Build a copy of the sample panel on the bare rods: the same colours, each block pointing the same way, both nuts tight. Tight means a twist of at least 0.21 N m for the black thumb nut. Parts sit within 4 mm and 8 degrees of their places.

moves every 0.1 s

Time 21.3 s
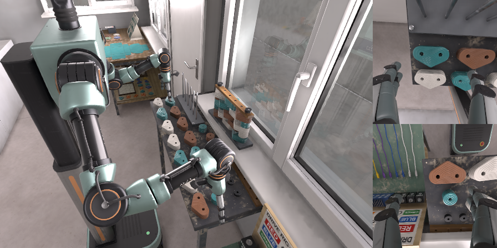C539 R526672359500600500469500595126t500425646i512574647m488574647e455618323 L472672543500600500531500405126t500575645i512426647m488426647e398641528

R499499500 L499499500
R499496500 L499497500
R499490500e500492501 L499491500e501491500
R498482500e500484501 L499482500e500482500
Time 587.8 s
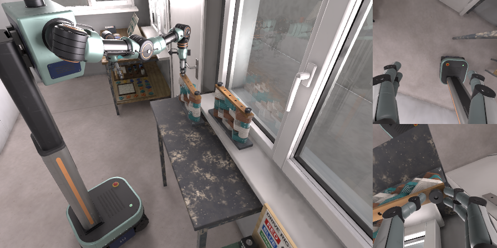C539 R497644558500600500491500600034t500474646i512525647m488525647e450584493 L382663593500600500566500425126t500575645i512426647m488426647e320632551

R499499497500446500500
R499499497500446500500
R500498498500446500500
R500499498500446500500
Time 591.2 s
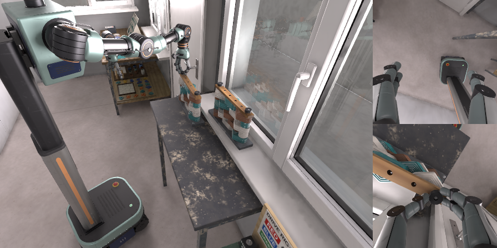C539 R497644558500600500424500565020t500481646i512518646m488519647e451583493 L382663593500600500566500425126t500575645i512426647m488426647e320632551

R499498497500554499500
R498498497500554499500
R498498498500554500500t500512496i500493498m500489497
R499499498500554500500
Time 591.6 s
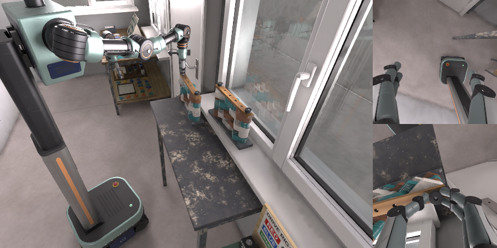C539 R496644558500600499502501600020t500481646i512518646m488519647e450584493 L382663594500600500566500425126t500575645i512426647m488426647e320632551

R499499497500554500500
R499499497500554500500t500511496i500494498m500490497
R499499497500555500500
R499499498500555500500
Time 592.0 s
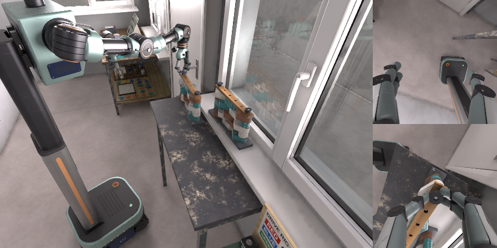C539 R496644558500600499572501570020t500481646i512518646m488519647e450583493 L382664594500600500566500425126t500575645i512426647m488426647e320632551

R499499498500555499500i500493498m500489496
R499499497500555499500i500494498
R499499497501554500500
R500499497501554500500i500493498
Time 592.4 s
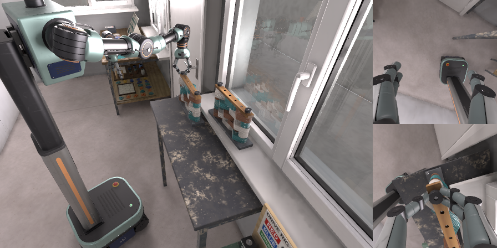C539 R496644559500600500600500497020t500481646i512518646m488519647e450583493 L382664594500600500566500425126t500575645i512426647m488426647e320632551

R500499497500554500500t500512495i500492497m500488496
R500499497500554500500t500514495i500491497
R500499497500555500500m500487496
R499499497500555500500
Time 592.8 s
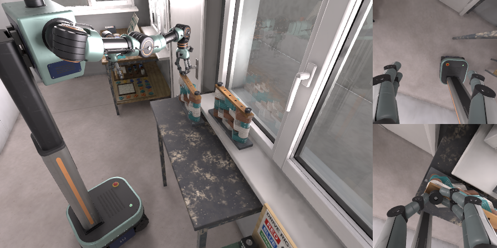C539 R496644559500600500569500427020t500481646i512517646m488519647e451581493 L382664594500600500566500425126t500575645i512426647m488426647e320632551

R499499496500554500500
R499499496500554500500t500512496i500493498m500489496
R499499496500548500500t500511496i500494498
R498498496500539500500t500513495
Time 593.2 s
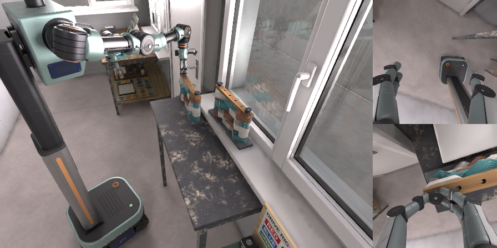C539 R497644559500600500500500400020t500481646i512517646m488519647e451579494 L382664594500600500566500425126t500575645i512426647m488426647e320632551

R498498496501526500500t500511496i500495498m500490497
hold
R498499497500503500500t500513495i500493498m500489496
Rt500511496i500494499m500490497
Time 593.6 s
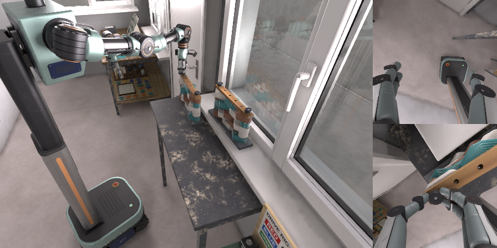C539 R497644559500600500477500403020t500481646i512517646m488519647e451581493 L383664594500600500566500425126t500575645i512426647m488426647e320632551

R498498497t500513495i500493498m500489496
Rt500514495i500492497m500488496
Rt500507498i500496499m500494498
Rt500499500i500501500m500500501
Rt500498500i500502500m500501500
Rt500497500i500503500m500503500
Rt500497500i500504500m500504500
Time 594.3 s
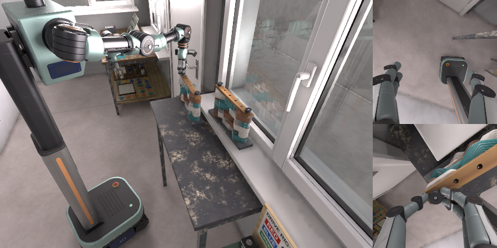C539 R497644559500600500477500403024t500478646i512519646m488520647e451580493 L382663593500600500566500425126t500575645i512426647m488426647e320632551

Rt500495500i500506500m500506500
Rm500504499
Rt500498499m500502499
hold
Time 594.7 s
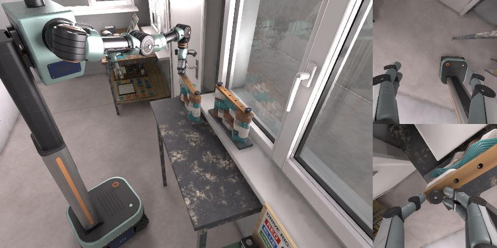C539 R497644559500600500477500403034t500474646i512525646m488525647e451580493 L382663593500600500566500425126t500575645i512426647m488426647e320632551

hold
R499499497500494500500
R499499497500482500500
R498498497500468500500
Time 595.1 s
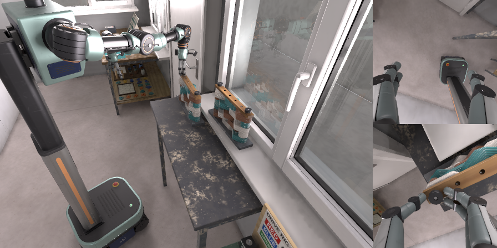C539 R497644559500600500488500401034t500474645i512525646m488525646e451579494 L382663593500600500566500425126t500575645i512426647m488426647e320632551

R498498497501456500500
R497499497501449500500
R498499497500446500500
R498498497500445500500
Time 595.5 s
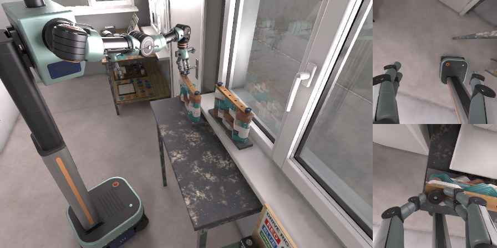C539 R496644559500600500555500416034t500474645i512525646m488525646e451580493 L382663593500600500566500425126t500575645i512426647m488426647e320632551

R498498497500446500500
R498500496500447500500
R499498497501447500500
R499498496501446500500
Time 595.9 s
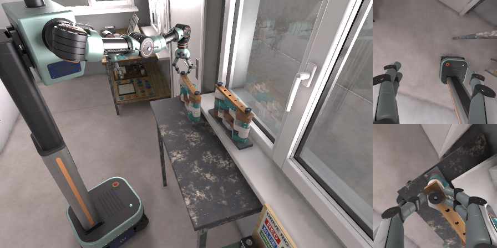C539 R496644559500600500599500489034t500474645i512525646m488525646e450582493 L382663594500600500566500425126t500575645i512426647m488426647e320632551

R498499496500445500500
R499499496500446500500
R499498496500445500500
R499499496500446500500
